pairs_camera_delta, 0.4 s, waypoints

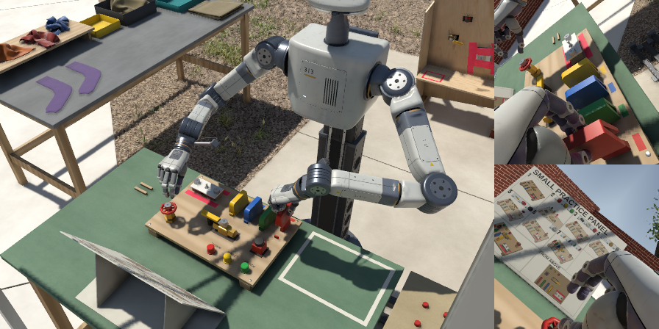R -239 90 1451, -15 96 22, -32 16 -93, 30, tips 15 25 125, 24 69 125, 6 69 125, -10 40 66, -22 39 60. L 116 145 1415, 2 74 68, 89 30 -35, 15, tips 14 -30 124, 24 -60 126, 6 -61 125, -10 -43 56, -22 -42 51. Base. Camera 2013, -3 -76 -65

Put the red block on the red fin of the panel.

R: position x=+0 y=+0 z=+0 rotation rx=+0.0 ry=+0.0 rz=+0.0 thumb thumb_x=+0 thumb_y=+0 thumb_z=+0 index index_x=+0 index_y=+0 index_z=+0 middle middle_x=+0 middle_y=+1 middle_z=+0 ring ring_x=+0 ring_y=+0 ring_z=+0 little little_x=+1 little_y=+0 little_z=+0 | L: position x=-1 y=+5 z=+6 rotation rx=+0.1 ry=+1.5 rz=+1.6 grip=-14 thumb thumb_x=+2 thumb_y=-13 thumb_z=-4 index index_x=-1 index_y=+7 index_z=-2 middle middle_x=+0 middle_y=+5 middle_z=-2 ring ring_x=+0 ring_y=+0 ring_z=+0 little little_x=+0 little_y=+0 little_z=+0 | base forward=+0 left=+0 turn_left=+0.0
